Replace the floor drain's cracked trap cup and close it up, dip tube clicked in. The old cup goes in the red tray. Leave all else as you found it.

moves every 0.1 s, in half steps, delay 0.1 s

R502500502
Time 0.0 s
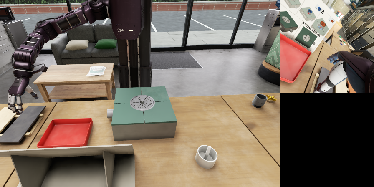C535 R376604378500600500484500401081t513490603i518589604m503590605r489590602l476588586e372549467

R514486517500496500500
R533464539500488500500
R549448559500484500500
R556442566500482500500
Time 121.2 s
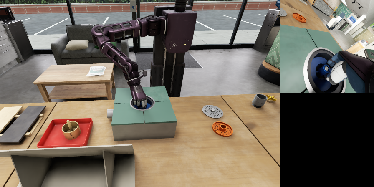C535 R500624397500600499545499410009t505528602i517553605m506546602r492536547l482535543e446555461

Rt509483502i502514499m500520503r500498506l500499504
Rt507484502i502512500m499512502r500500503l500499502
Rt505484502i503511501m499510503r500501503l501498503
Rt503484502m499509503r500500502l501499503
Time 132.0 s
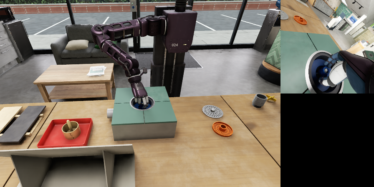C535 R501621398500600500545500411036t512515605i520563605m505564605r492534555l482533550e445554462

R503480501t500499500m500501500
R503470503t500498500i500503500m500503500
R503466503t500498500m500502500
R503466503t500497500i500503500m500503500
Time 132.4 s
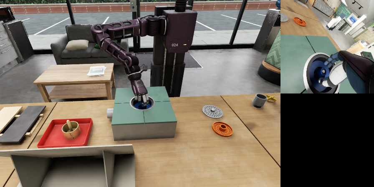C535 R501616398500600499545499411040t512513604i520566605m505566605r492534555l482533550e445553464

R503466501
R503474501
hold
R503498501
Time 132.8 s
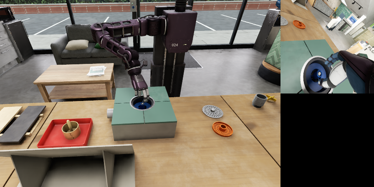C535 R501610398500600500545500411044t512511604i520568605m505568605r492534555l482533550e444552465

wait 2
R525494497500498500500t500499500i500501500m500501500
R547486493500494500500t500498500
R562480489500492500500
R562482488500494500500i500502500m500502500
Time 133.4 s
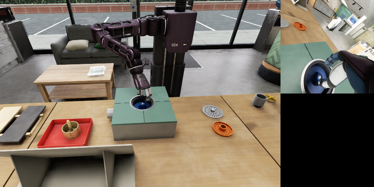C535 R505609398500600500546499411045t512510604i520568605m505568605r492534555l482533550e445552462

R562480489500494500500e522488451
R564482489500494500500i500501500
R576490486500492500500
R589500481500490500500
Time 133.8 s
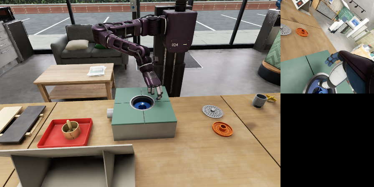C535 R519604395500600500551500414048t512509604i520570605m505570605r492534555l482533550e452550449

R599504478500490500500
R600506477500490500500
R601508479500490500500e569500427
R602508477498490501500e573500432
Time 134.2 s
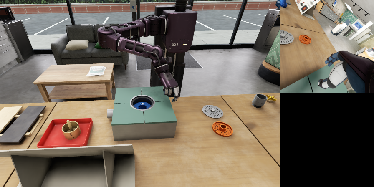C535 R538605391500600500557500418048t512509604i520570605m505570605r492534555l482533550e464552434

R602508477498490501500e577498437
R603510478499490498500
R599510480499490498500
R599506480497490499500
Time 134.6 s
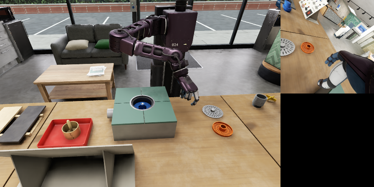C535 R555607387500600500562500421048t512509604i520570605m505570605r492534555l482533550e477552424

R599506480498490501500
R599508480498490501500
R590522483500492500500e584510475
R578538486499494498500e577518482
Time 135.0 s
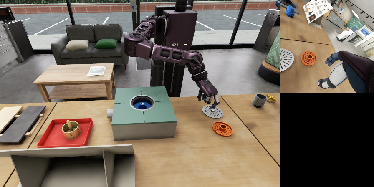C535 R575608382500600500567500426048t512509604i520570605m505570605r492534555l482533550e494554416

R571546484499494498500e572524488
R572548481497494499500e574526492
R572548481
R568548483498496501500
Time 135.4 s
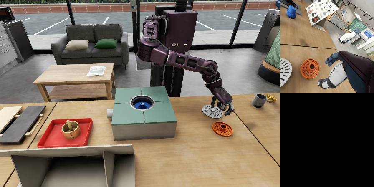C535 R592617378500600500571500429048t512509604i520570605m505570605r492534555l482533550e514560413

R543544490
R518542497
R501540502
R497540503
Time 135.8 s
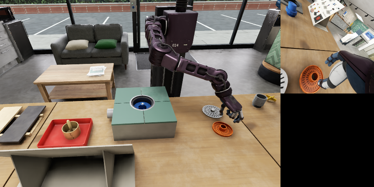C535 R599624376500600500572500430048t512509604i520570605m505570605r492534555l482533550e521564414

R499540503
R501538502
R503526501
hold
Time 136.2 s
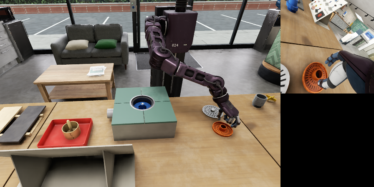C535 R599632376500600500572500430048t512509604i520570605m505570605r492534555l482533550e522569415

hold
hold
hold
R499508503i500499500m500499500
R500514504t500501500
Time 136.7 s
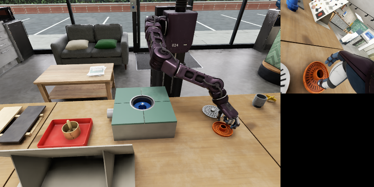C535 R599633376500600500572500430048t512509604i520570605m505570605r492534555l482533550e522570416

R498520505t501506500i500497500m500497500r500500499l500500499
R498520505t500501500i500499500m500499500r499500500l500499500
R498518505t501505500i500497500m500497500l500500499
R499516503t500501500i500499500m500499500r500500501l500500501
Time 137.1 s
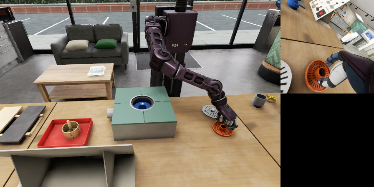C535 R598637377500600500572500430043t513512604i520568605m505568605r491534555l482533550e522573416

R501516502t500499500
R503516501t500499500m500499500
R503516503t500499500
R501514504
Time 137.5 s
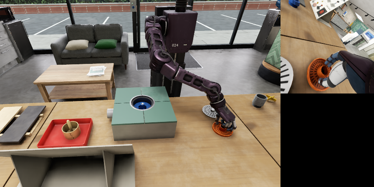C535 R598639377500600500572500430042t513513604i520567605m505567605r492534556l482533550e523574417

R501510502
hold
hold
Rt500505500i500495500m500495500
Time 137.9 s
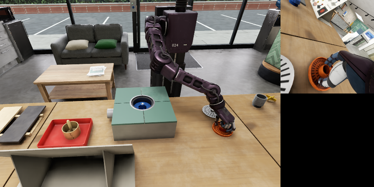C535 R598641377500600500572500430041t513513605i520567605m505566605r492534556l482533550e523575417

hold
Ri500495500m500495500
Rt500504500i500495500m500495500
Rt500504500i500495500m500495500
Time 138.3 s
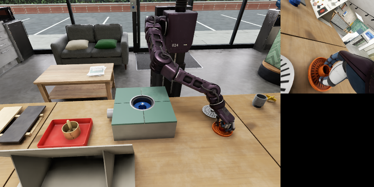C535 R598641377500600500572500430032t513517605i520562605m505561605r492534556l482533550e523575417

Rt500504500i500495500m500495500
Rt500499500i500494500m500499500
Rt500504499i500498499m500498499
Rt501512497i500496498m500495498r500500498l500500498
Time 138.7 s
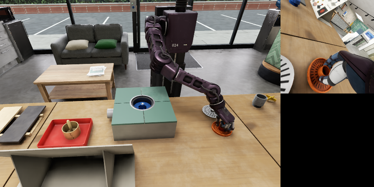C535 R598641377500600500572500430027t513517605i520556606m505557605r492534556l482533550e523575417

Rt501516497i499496499m500494498l501500498
Rt501512497i499496499m500495498r500500497
Rt501512497i499494499m500494498l501501498
Rr500500498l501500498
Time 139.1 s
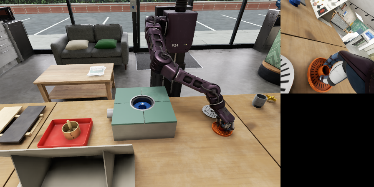C535 R598641377500600500572500430025t513520604i520558605m505557605r492534553l483533548e523575417

Rt501512497r500500498
Rt501513497r500500498l500500498
Ri499493498m499493498r500500498l500500498
R501498502r500500498e499486496
R501492502t501514496r500500498l500500498
R501486502r500501498
